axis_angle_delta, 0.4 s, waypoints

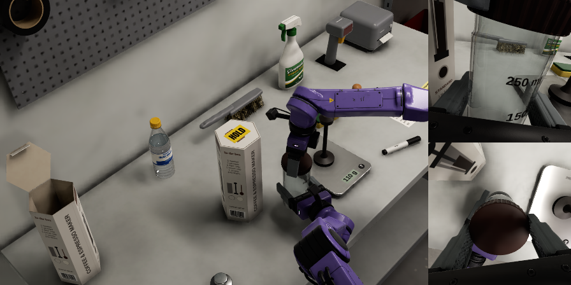R 635 -150 1049, 9 2 -100, 40 -92 2, 81. L 649 -154 947, 95 -31 -9, -31 -95 0, 77. Camera -67 715 2164, 56 -47 -68, -69 -72 -8

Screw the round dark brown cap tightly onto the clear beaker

right position: -0.2 0.0 -0.9; rotation: -0.16 0.99 -0.01 4.9; gripper: 7.1
left position: 0.0 -0.1 0.0; rotation: -0.17 -0.77 -0.61 0.2; gripper: 6.7
